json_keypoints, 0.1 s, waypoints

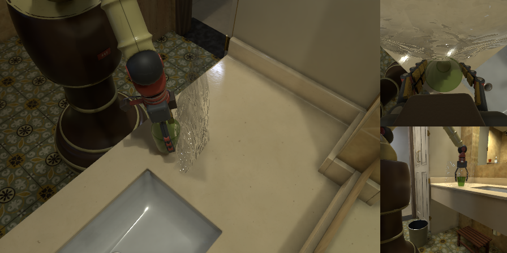R 666 -131 852, 11 13 -99, 78 -63 1, 89. Camera 1045 -508 1623, -37 46 -81, 75 66 3
{"arm": {"points": [652.5, -146.4, 969.9, 623.3, -96.4, 851.5, 708.5, -165.1, 852.0]}}

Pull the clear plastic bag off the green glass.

{"arm": {"points": [651.3, -146.6, 970.5, 617.8, -92.2, 851.9, 713.2, -169.6, 853.0]}}
